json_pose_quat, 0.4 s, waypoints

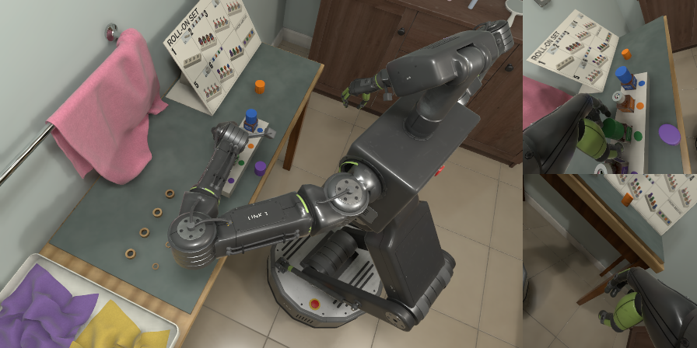R 317 -381 717, 0 0 -100, 87 49 0, 33, tips 15 23 124, 23 71 125, 6 71 125, -10 41 66, -21 39 60. L 413 186 891, -1 0 -100, -84 54 1, 36, tips 15 -12 125, 15 -81 125, 6 -44 74, -10 -40 66, -21 -39 60. Base. Camera -45 611 1836, 31 -39 -87, -71 -70 6
{"right": {"position": [0.317, -0.381, 0.717], "rotation": [0.001, -0.503, -0.864, -0.002], "gripper": 0.033, "thumb": [0.015, 0.023, 0.124], "index": [0.023, 0.071, 0.125], "middle": [0.006, 0.071, 0.125], "ring": [-0.010, 0.041, 0.066], "little": [-0.021, 0.039, 0.060]}, "left": {"position": [0.413, 0.186, 0.891], "rotation": [0.005, 0.477, -0.879, -0.003], "gripper": 0.036, "thumb": [0.015, -0.012, 0.125], "index": [0.015, -0.081, 0.125], "middle": [0.006, -0.044, 0.074], "ring": [-0.010, -0.040, 0.066], "little": [-0.021, -0.039, 0.060]}, "base": [0.000, 0.000, 0.000]}

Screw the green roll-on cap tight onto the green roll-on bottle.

{"right": {"index": [0.024, 0.071, 0.125], "middle": [0.006, 0.072, 0.125], "little": [-0.021, 0.039, 0.059]}, "left": {"position": [0.414, 0.185, 0.890], "rotation": [0.003, 0.750, -0.662, -0.003], "index": [0.015, -0.082, 0.125], "ring": [-0.010, -0.040, 0.065]}}
